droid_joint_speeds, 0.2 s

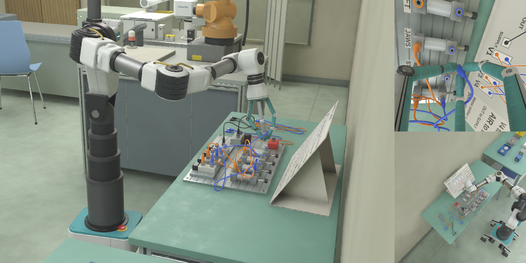R joints 82 28 -83 95 65 -94 92, 683 -104 134, 24 -13 -96, 87 -42 27, 10, tips 0 -12 199, 9 5 199, -10 5 199. Torso joints 344. Base. Camera 731 -1800 787, -17 92 -36, 98 19 3

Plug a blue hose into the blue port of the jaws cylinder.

[-0.15, -0.04, -0.06, -0.08, -0.15, 0.13, 0.01, 1.00, 0.000, 0.000, 0.000, 0.000, 0.000, 0.000, 0.000, 0.000, 0.000, 0.000, 0.000, 0.000, 0.00]
